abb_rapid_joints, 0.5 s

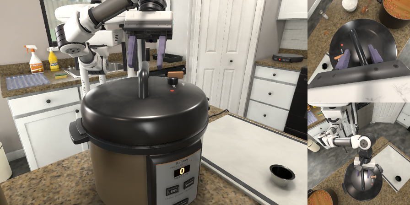R joints -4 114 -75 67 -108 102 68, 793 367 354, 59 -3 -81, -3 -100 2, 56. Torso joints 663. Camera 1226 447 436, -91 -13 -38, -14 99 -1
MoveAbsJ [-4.1,114.5,-75.4,67.4,-108.2,102.2,68.3], vmax, fine, tool0;
g_MoveTo 55.9;
Set_torso [663.1];

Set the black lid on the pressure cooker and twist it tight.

MoveAbsJ [-6.5,120.6,-73.1,63.8,-105.1,107.4,66.9], vmax, fine, tool0;
g_MoveTo 69.9;
